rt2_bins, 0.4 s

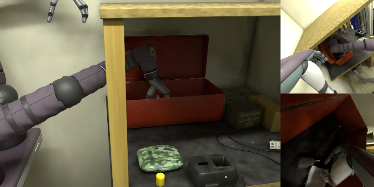R 696 71 42, -33 -24 -91, 94 0 -34, 12, tips 15 22 139, 15 63 141, 7 35 80, -9 33 70, -22 32 62. L 365 198 419, 0 0 -100, -100 0 0, 114, tips 15 24 137, 21 -109 141, 4 -109 141, -13 -110 136, -28 -111 118. Camera 503 -799 493, 15 91 -38, 99 -16 0

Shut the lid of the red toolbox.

0 131 132 164 137 78 126 228 128 128 128 128 128 128 128 128 128 128 128 128 128 128 128 128 128 128 128 128 128 0 128 128 128 128 128 128 128 128 128 128 128 128 128 128 128
